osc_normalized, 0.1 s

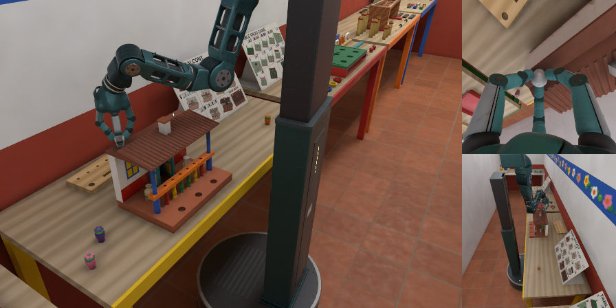R 330 332 238, 0 0 -100, -96 -28 1, 23, tips 0 -19 152, 17 10 152, -17 10 152. Base. Camera -396 1035 774, 39 -76 -53, -89 -46 0

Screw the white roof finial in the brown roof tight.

[0.002, 0.000, -0.002, 0.003, -0.002, -0.207, 0.89, 0.000, 0.000, 0.000, 0.000, 0.000, 0.000, 0.000, 0.000, 0.000, 0.000, 0.000, 0.000]
